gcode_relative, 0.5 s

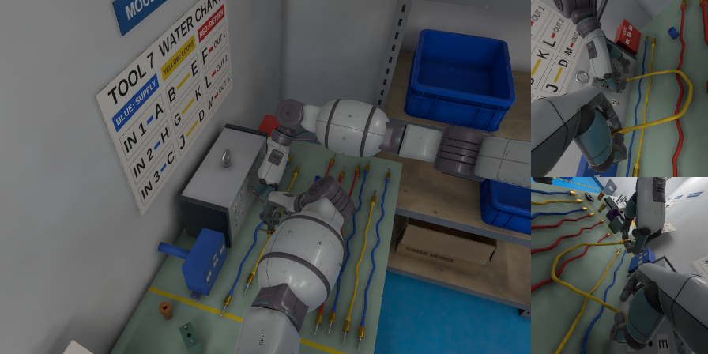R 808 -194 62, 27 7 -96, -30 95 -1, 13, tips 24 35 133, 26 81 135, 9 55 93. L 685 -61 102, 18 42 -89, -92 39 0, 2, tips 23 -40 134, 27 -68 136, 9 -56 78. Base. Camera 317 415 961, 43 -53 -73, -78 -62 0

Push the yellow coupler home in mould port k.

T1 G91 G1 X-23.1 Y-18.9 Z39.4 A0.7 B-4.0 C-14.8 S12.8
T2 G91 G1 X13.3 Y-6.5 Z-8.1 A-3.7 B3.3 C-11.7 S0.0
T2 M100 (thumb) -0.5 0.1 1.1
